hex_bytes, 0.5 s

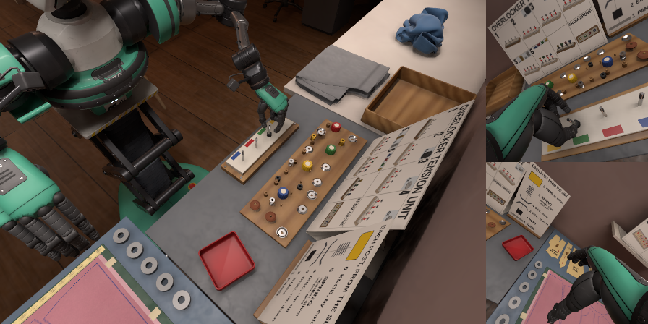R -289 403 188, 0 100 0, 76 0 -65, 96, tips 15 -12 123, 21 106 124, 4 106 125, -13 107 122, -28 104 102. L 71 644 596, -5 99 -9, -86 1 51, 14, tips 15 -26 124, 16 -67 126, 6 -44 70, -10 -40 62, -21 -40 56. Base. Camera 1525, -2 81 58, 100 3 0

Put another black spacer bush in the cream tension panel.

800800800800800800000800800800800800800800800800800800800800800800B8C5227AE81180874CD8B8008008007FE80C80080180481C8017FF8167FE7FC812800800800
